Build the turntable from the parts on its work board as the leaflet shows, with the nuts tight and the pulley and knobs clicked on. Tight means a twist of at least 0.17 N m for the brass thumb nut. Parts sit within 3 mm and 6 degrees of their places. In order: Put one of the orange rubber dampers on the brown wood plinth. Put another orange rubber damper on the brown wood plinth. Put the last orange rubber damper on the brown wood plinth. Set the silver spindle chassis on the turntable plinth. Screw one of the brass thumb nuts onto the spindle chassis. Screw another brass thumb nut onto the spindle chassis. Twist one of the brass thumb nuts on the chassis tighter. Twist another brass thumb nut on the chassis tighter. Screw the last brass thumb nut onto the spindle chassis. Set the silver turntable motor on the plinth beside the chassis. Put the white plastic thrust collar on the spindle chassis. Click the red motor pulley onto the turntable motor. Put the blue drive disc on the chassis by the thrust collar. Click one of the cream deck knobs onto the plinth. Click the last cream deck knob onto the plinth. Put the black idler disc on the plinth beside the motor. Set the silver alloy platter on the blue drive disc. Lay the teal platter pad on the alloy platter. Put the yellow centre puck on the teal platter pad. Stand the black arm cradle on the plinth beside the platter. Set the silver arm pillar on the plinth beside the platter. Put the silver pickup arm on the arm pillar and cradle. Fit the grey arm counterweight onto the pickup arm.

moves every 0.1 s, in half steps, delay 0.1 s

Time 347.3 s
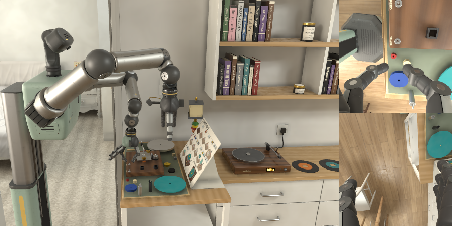C518 R504625570500600500496500600126t500425645i523574647m500574647r477574647e443549528 L450708660493600500600507504022t500521645i523398629m500481647r477398630e443606728

L488562479
L494546492
L496524498
hold
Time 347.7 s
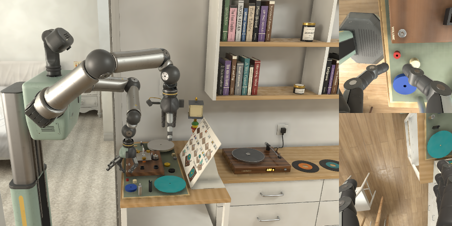C518 R504625570500600500496500600126t500425645i523574647m500574647r477574647e443549528 L448720655494600500600506501022t500521645i523398629m500481647r477398629e448615721

hold
hold
hold
hold
L500498503
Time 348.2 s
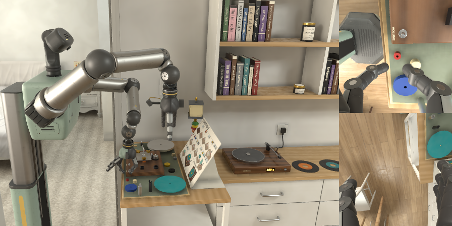C518 R504625570500600500496500600126t500425645i523574647m500574647r477574647e443549528 L448720655494600500600506501022t500521645i523398629m500481647r477398629e447616721

hold
hold
hold
L497518500
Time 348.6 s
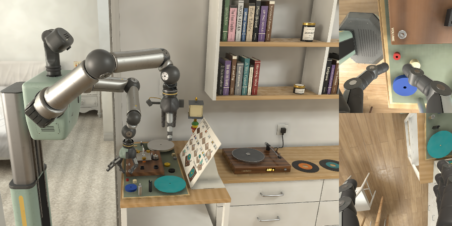C518 R504625570500600500496500600126t500425645i523574647m500574647r477574647e443549528 L448720656494600500600506501022t500521645i523398629m500481647r477398629e447616721

L496536498e503514490
L496540498e501520489
L497538500e499520493
L496530501e498520494
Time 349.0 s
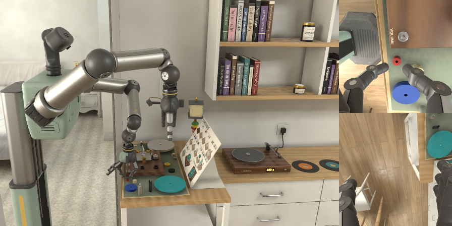C518 R504625570500600500497500600126t500425645i523574647m500574647r477574647e443549527 L448727655494600500600506501022t500521645i523398629m500481647r477398629e447619719

L497518500
L499510498
L499504498
L497502500
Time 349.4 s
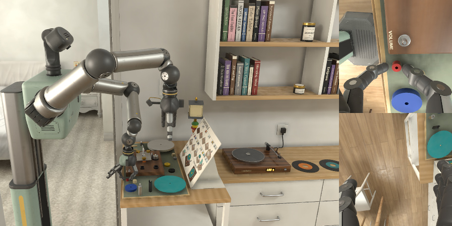C518 R504625570500600500496500600126t500425645i523574647m500574647r477574647e443549527 L448731656494600500600506501021t500520645i523398629m500481647r477398629e447622719

L497502500t500499500m500502500
Lt500495500m500505500
Lm500505500
Lm500505500
Lt500495500m500504500
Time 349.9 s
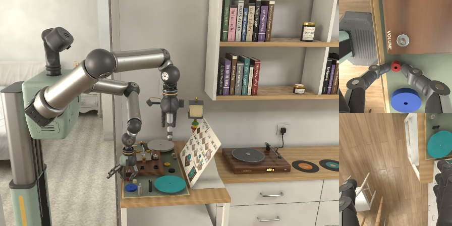C518 R504625570500600500496500600126t500425645i523574647m500574647r477574647e443549527 L448731656495600500600505501015t500518645i523398629m500485647r477398629e447622719

Lt500497499i500501501m500505498r500501501
Lt500496499i500505504r500505504
Lt500495498i500506505m500505498r500506505
Li500506505r500506505
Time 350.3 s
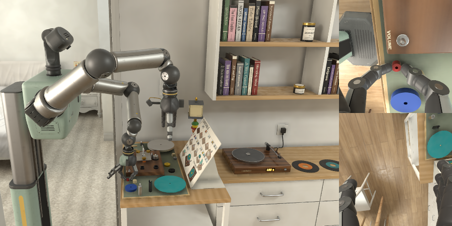C518 R504625570500600500496500600126t500425645i523574647m500574647r477574647e443549527 L448731656495600500600505501012t500518645i523400631m500488646r477400631e447622719

Li500505504r500506505
Li500506504r500505504
L494498499r500503502
L496480501
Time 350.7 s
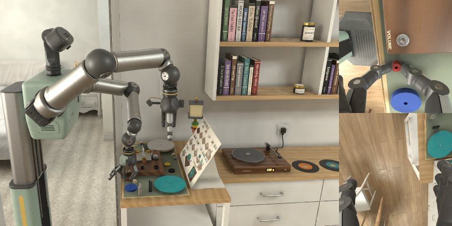C518 R504625570500600500496500600126t500425645i523574647m500574647r477574647e443549527 L448731656495600500600505501012t500517645i523407637m500487646r477407637e447622719

L501456504
L510426512i500501501r500502501
L517410525500498500500
L536424548500490500500
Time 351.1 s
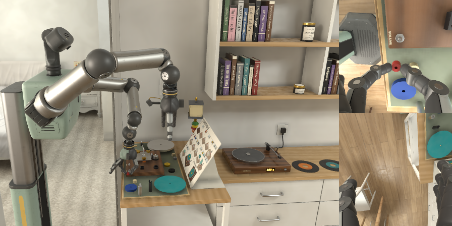C518 R504625570500600500496500600126t500425645i523574647m500574647r477574647e443549527 L449720657495600500600505501012t500517645i523409638m500487646r477409638e447616722

L552448571501480502500
L562472584500474503500
L563492585500470500500e466480540
L563500588500468500500
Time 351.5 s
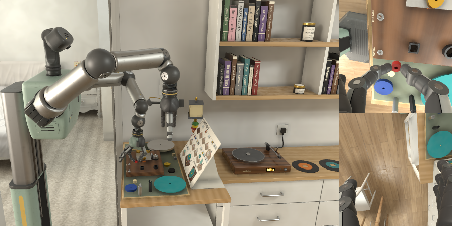C518 R504625570500600500496500600126t500425645i523574647m500574647r477574647e443549527 L461710673494600499598506517012t500517645i523409638m500487646r477410638e439607733

L560502591500470500500
L561502589502470499500
L562502587502470499500
L557500577502474499500
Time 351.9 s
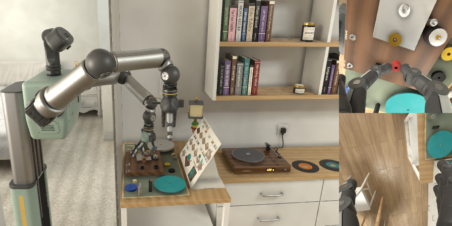C518 R504625570500600500496500600126t500425645i523574647m500574647r477574647e443549527 L475711692494600497592506539012t500517645i523409638m500487646r477410638e433606740

L551498570502480499500
L535496554502488499500
L520496535
L509496518502498499500
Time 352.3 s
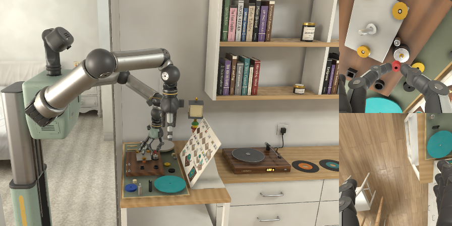C518 R504625570500600500496500600126t500425645i523574647m500574647r477574647e443549527 L484711706495600497586506550012t500517645i523409638m500487646r477410638e431606741

hold
hold
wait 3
L498498497
hold
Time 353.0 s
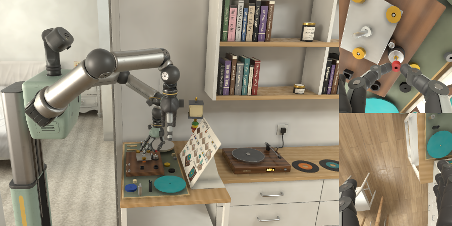C518 R504625570500600500496500600126t500425645i523574647m500574647r477574647e443549527 L485711708495600497586506551012t500517645i523409638m500487646r477410638e431605741

L498498497
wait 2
L497504500
L497508500
L497510500
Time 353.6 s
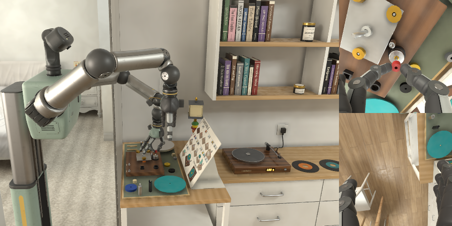C518 R504625570500600500496500600126t500425645i523574647m500574647r477574647e443549527 L485712708495600498586506551012t500517645i523409638m500487646r477410638e431606741

L497510500
L497508500
L499506498
hold
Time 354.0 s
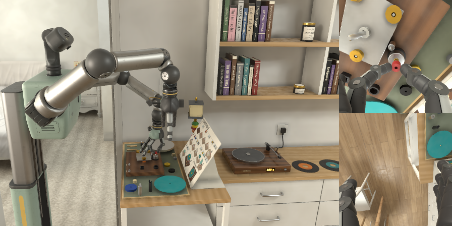C518 R504625570500600500496500600126t500425645i523574647m500574647r477574647e443549527 L485714708495600497586506551012t500517645i523409638m500487646r477410638e431607741

hold
hold
L494498499
hold
L497500500
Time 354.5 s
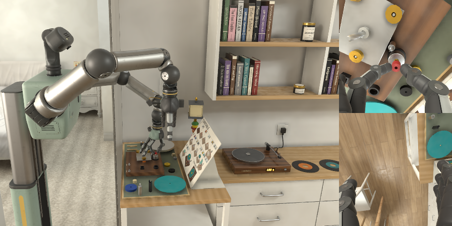C518 R504625570500600500496500600126t500425645i523574647m500574647r477574647e443549527 L485714708495600498586506551012t500517645i523409638m500487646r477410638e431607740

L499502498
L499504498
L498502497
L496500498e506494495
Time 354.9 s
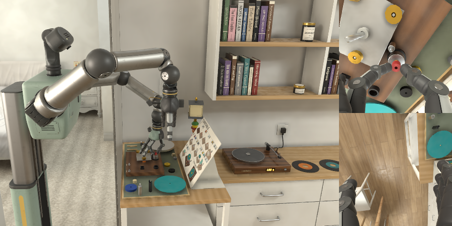C518 R504625570500600500496500600126t500425645i523574647m500574647r477574647e443549527 L485715708495600498586506551012t500517645i523409638m500487646r477410638e432608740

L496500498
L499500498
L497502500
hold
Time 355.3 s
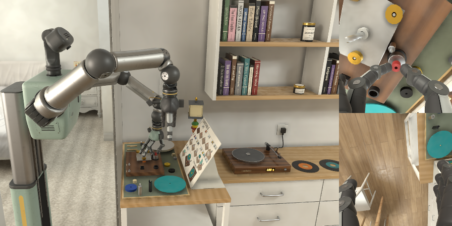C518 R504625570500600500496500600126t500425645i523574647m500574647r477574647e443549527 L485716708495600498586506551012t500517645i523409638m500487646r477410638e432607740

hold
hold
L498502497t500493498i500501501m500509497r500501501
L498506497t500492497i500506503m500512495r500506503
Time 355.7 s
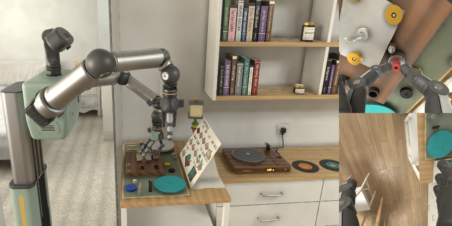C518 R504625570500600500496500600126t500425645i523574647m500574647r477574647e443549527 L485716708495600497586506551012t500517645i523409638m500487646r477410638e432607740

L498508497i500507504r500507504
L497506500i500507504r500507504
L497508500t500491497i500507503m500514495r500506503
Lt500489496i500506503m500516493r500506503
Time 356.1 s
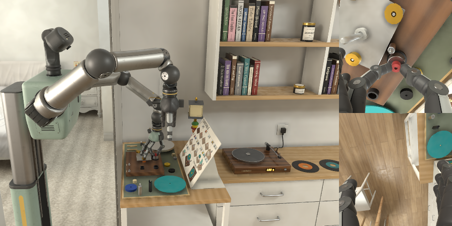C518 R504625570500600500496500600126t500425645i523574647m500574647r477574647e443549527 L485717708495600498586505551010t500516644i523416642m500488646r477417642e432608740

L496506501t500488496m500519492
Lt500486494m500521490
L497502500498500501500t500485494m500523489
L497496500t500484493m500525488
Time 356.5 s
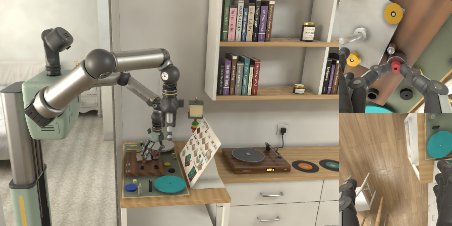C518 R504625570500600500496500600126t500425645i523574647m500574647r477574647e443549527 L485718708495600497586505551009t500515644i523421645m500488646r477421645e432608740

L496494498i500501500
L496492498
Lt500487495m500521490r500501501
L497492500
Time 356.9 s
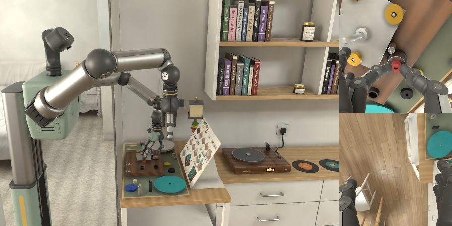C518 R504625570500600500496500600126t500425645i523574647m500574647r477574647e443549527 L485717708495600497586506551009t500515644i523423645m500488646r477421645e432608740

hold
Lt500486494m500522489r500501500
hold
hold
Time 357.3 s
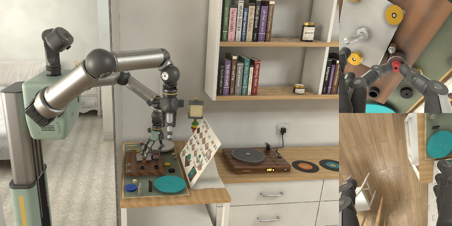C518 R504625570500600500496500600126t500425645i523574647m500574647r477574647e443549527 L485716708495600497586506551009t500515644i523423645m500488646r477423646e432607740

L499500498t500484493m500523488
L499502498m500524488
hold
L498500497t500488495m500519491
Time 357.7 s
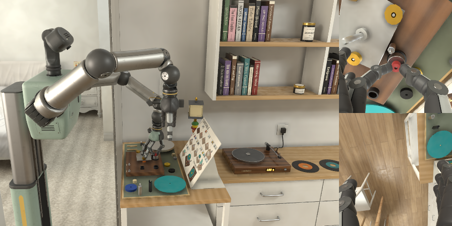C518 R504625570500600500496500600126t500425645i523574647m500574647r477574647e443549527 L485717708495600497586506551009t500515644i523423645m500488646r477423645e432607740

L498498497t500496499m500507498
L497496500t500501500m500499500
hold
Lt500501499m500500499
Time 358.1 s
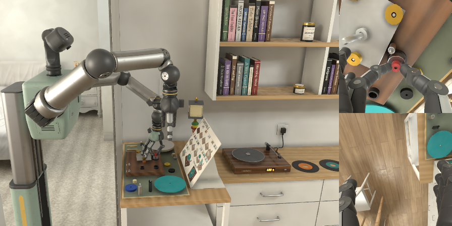C518 R504625570500600500496500600126t500425645i523574647m500574647r477574647e443549527 L485717708495600497586506551012t500516645i523423645m500486647r477423645e432608740

Lm500500499
Lt500503500i500498499m500497500r500498499
Lt500504500m500496500
Lm500497500
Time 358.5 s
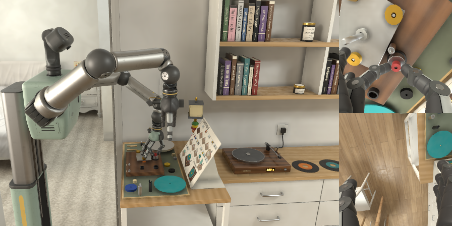C518 R504625570500600500496500600126t500425645i523574647m500574647r477574647e443549527 L485717708495600497586506551016t500518644i523422645m500485646r477422645e432607740

Lt500502500i500490495m500497500r500489494
Li500484491r500483490
Lr500484490
Li500488492r500486491
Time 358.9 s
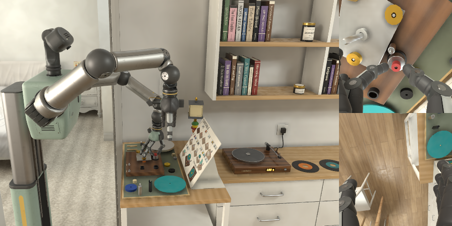C518 R504625570500600500496500600126t500425645i523574647m500574647r477574647e443549527 L485717708495600497586506551022t500521644i523410639m500481646r477410638e432607740

Li500491493
Li500492494r500494495
L496494495t500502500m500498500
L492478486t500506500m500494500
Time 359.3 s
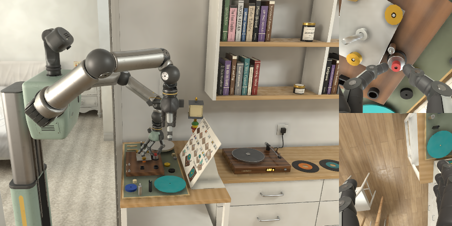C518 R504625570500600500496500600126t500425645i523574647m500574647r477574647e443549527 L485717708495600497586506551022t500521644i523399630m500481646r477399631e432607740

L483464470502504499500t500509500m500491500
L470472437500514497500t500511500m500489500
L459488404499526498500t500512500m500488500
L453498389500538500500t500512500m500488500
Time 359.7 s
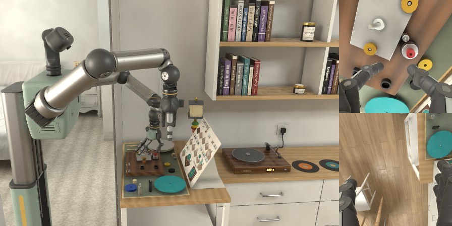C518 R504625570500600500496500600126t500425645i523574647m500574647r477574647e443549527 L480712698496600497589505545041t500530645i523397629m500471647r477398629e431606741

L453498387500544500500t500513500m500488500e546502455
L452496382499546498500m500491500e550502447
L453496384500544497500e552504440
L450498386500544497500e553510432
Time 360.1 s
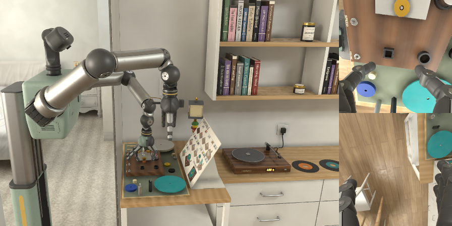C518 R504625570500600500497500600126t500425645i523574647m500574647r477574647e443549527 L470711673496600499599504513066t500542645i523397629m500459647r477398629e440606733

L451498388499544498500t500502500e552510425
L450498386499544498500e552510415
L450504389502544499500e552510402
L457516404502534499500e540522409
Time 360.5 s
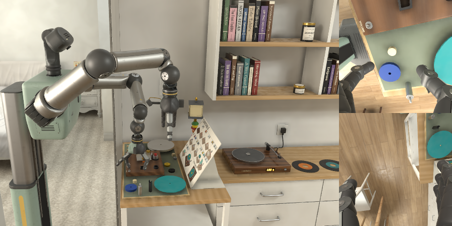C518 R504625570500600500496500600126t500425645i523574647m500574647r477574647e443549527 L460712649497600500598503480069t500544645i523397629m500457647r477398629e451608717

L468530425500520500500e525532426
L482538455499510498500e512530454
L493536485
L499522498
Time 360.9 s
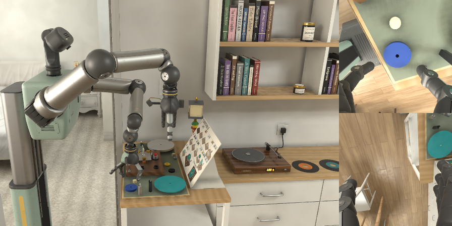C518 R504625570500600500496500600126t500425645i523574647m500574647r477574647e443549527 L455718635498600501594502467069t500545645i523397629m500457647r477398629e457613700

hold
hold
hold
hold
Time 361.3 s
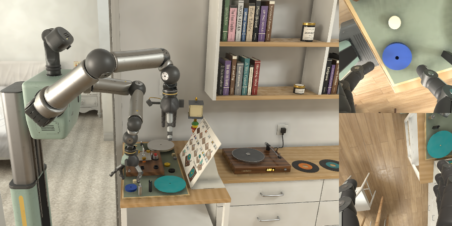C518 R504625570500600500496500600126t500425645i523574647m500574647r477574647e443549527 L455720635498600501594502467069t500545645i523397629m500457647r477398629e457615699

hold
L500498503
hold
hold
hold
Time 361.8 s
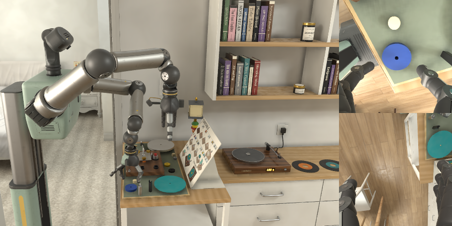C518 R504625570500600500496500600126t500425645i523574647m500574647r477574647e443549527 L455720635498600501594502467069t500545645i523397629m500457647r477398629e457615700

L497518500
L497536500
L496542501
L498536501
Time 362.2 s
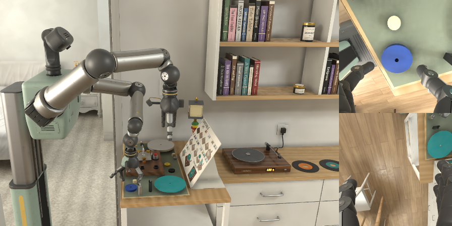C518 R504625570500600500496500600126t500425645i523574647m500574647r477574647e443549527 L455724635498600501594502467069t500545645i523397629m500457647r477398629e457618699

L498528501
L497518500500500500500
L499508498
L499504498
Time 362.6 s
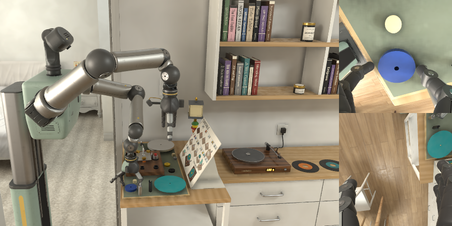C518 R504625570500600500496500600126t500425645i523574647m500574647r477574647e443549527 L455731635498600501594502467069t500545645i523397629m500457647r477398629e456622698

hold
hold
Lt500498500m500502500
Lt500495500m500505500
hold
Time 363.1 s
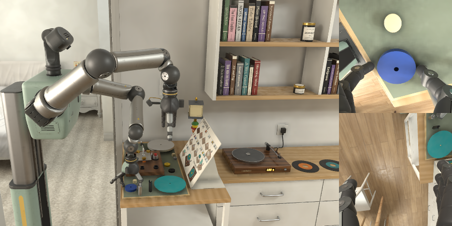C518 R504625570500600500496500600126t500425645i523574647m500574647r477574647e443549527 L455731635498600501594502467068t500544645i523397629m500458647r477398629e456622698

Lt500495500m500505500
Lt500499500m500501500
Lt500496500i500501501m500506500r500502502
Lt500495500i500505504m500509499r500505504
Li500507506r500506505
Lt500494500i500507505m500509499r500506505
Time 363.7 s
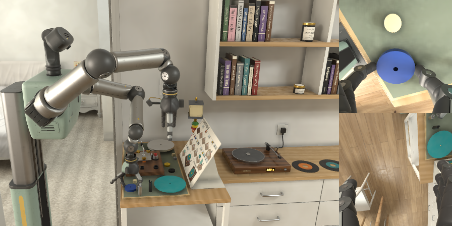C518 R504625570500600500496500600126t500425645i523574647m500574647r477574647e443549527 L455731635498600501594502467060t500540645i523399631m500462647r477400631e456622698

Lt500493499i500506505r500506505
Li500506505r500507505
L497494500i500507504r500507504
L497474500i500503502r500507504
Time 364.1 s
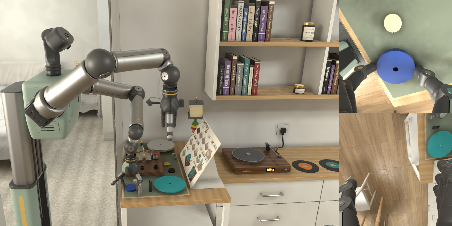C518 R504625570500600500496500600126t500425645i523574647m500574647r477574647e443549527 L455731635498600501594502467059t500540645i523407637m500463647r477407637e456622698

L498448501i500502501r500507504
L501416504i500504502r500506503
L503394510500498500500
L506390536500494500500e497406541
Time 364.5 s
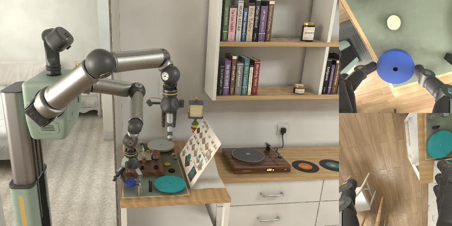C518 R504625570500600500496500600126t500425645i523574647m500574647r477574647e443549527 L455721635498600501594502467059t500539645i523412640m500462647r477415642e457616700

Re504498505 L508408568501488502500i500504502r500501501e483404562
L509440595501474502500e463438591
L509474613500460500500e444476606
L515492624500454500500e433492608
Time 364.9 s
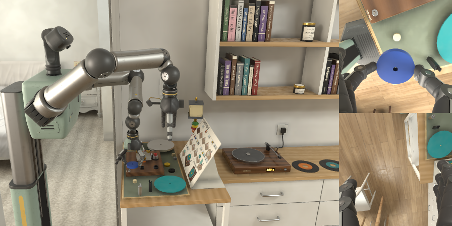C518 R504625570500600500497500600126t500425645i523574647m500574647r477574647e443549527 L457702648498600501597502477059t500539645i523417643m500462647r477418643e453599713

L521502622500454500500e430498595
L519504620500454500500
L517500620501454502500
L514498614501454502500
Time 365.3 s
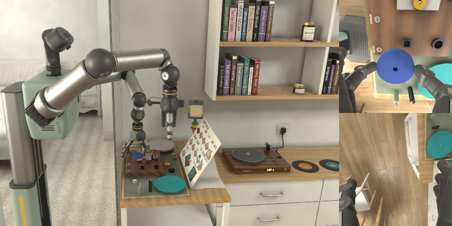C518 R504625570500600500496500600126t500425645i523574647m500574647r477574647e443549528 L461701675498600499599502512059t500539645i523418643m500462647r477418643e437598736

L516498610502454499500
L514500601502462499500
L513500590500470500500e453500530
L509498569500482500500e468496518
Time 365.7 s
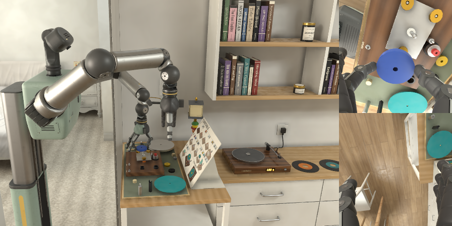C518 R504625570500600500496500600126t500425645i523574647m500574647r477574647e443549527 L465702699498600499590502543059t500539645i523418643m500462647r477418643e421599748

L505496547502492499500e480494511
L502496522e494500502
L499496506e502500499
hold
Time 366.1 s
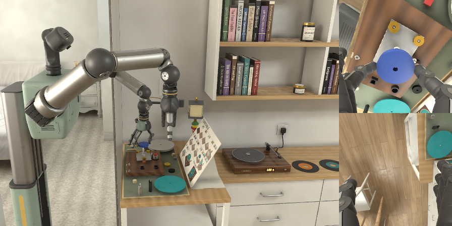C518 R504625570500600500496500600126t500425645i523574647m500574647r477574647e443549528 L466702710498600498586502551059t500539645i523418643m500462647r477418643e415598752

hold
hold
hold
L499498496
hold
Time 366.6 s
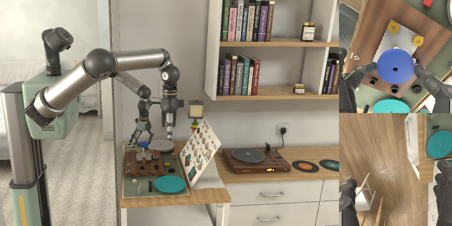C518 R504625570500600500496500600126t500425645i523574647m500574647r477574647e443549528 L466701710498600499586502551059t500539645i523418643m500462647r477418643e415598752

hold
hold
L497504500
L496510501
L496514501
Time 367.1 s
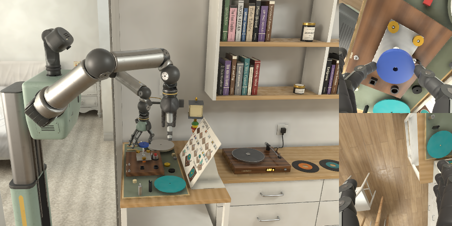C518 R504625570500600500496500600126t500425645i523574647m500574647r477574647e443549528 L466702710498600499586502551059t500539645i523418643m500462647r477418643e415599752

L496514501
L497510500
L499504498
L498502497
